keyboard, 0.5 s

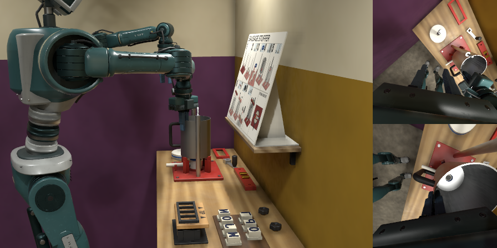R -13 332 1569, 0 100 0, 79 0 62, 4. L -87 165 1753, 0 100 -1, 69 0 -73, 40. Base. Camera 1326, 0 20 98, 100 1 0

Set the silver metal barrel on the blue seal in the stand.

R> f10 s1 x3
